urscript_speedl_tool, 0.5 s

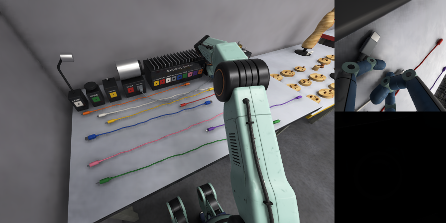R 321 448 660, 60 79 14, 70 -42 -57, 24, tips 0 -18 140, -18 -10 95, -17 10 146. Base. Camera 466, 0 75 67, 100 0 0

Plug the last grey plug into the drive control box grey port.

speedl(in_tool([0.021, 0.018, -0.039, 0.05, 0.04, -0.06]), a=5)
rq_move(211)
set_thumb([0.000, 0.000, 0.000])
set_index([0.000, 0.000, 0.000])
set_middle([0.000, 0.000, 0.000])
set_base([0.000, 0.000, 0.000])
